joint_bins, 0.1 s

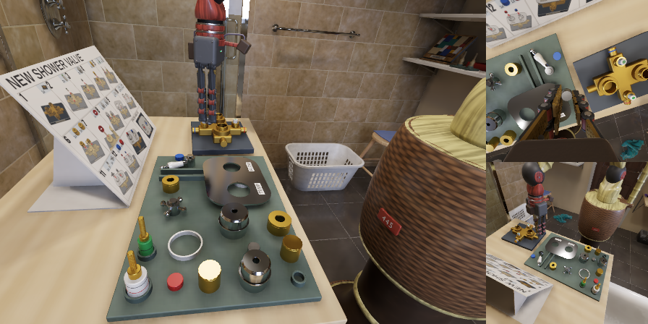R joints 30 24 28 83 0 44 -9, 565 -305 150, 0 0 -100, -37 -93 0, 20. Torso joints 255. Camera 631 310 372, -23 -83 -51, -97 22 8

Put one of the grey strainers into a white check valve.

132 132 126 123 128 131 110 30 128
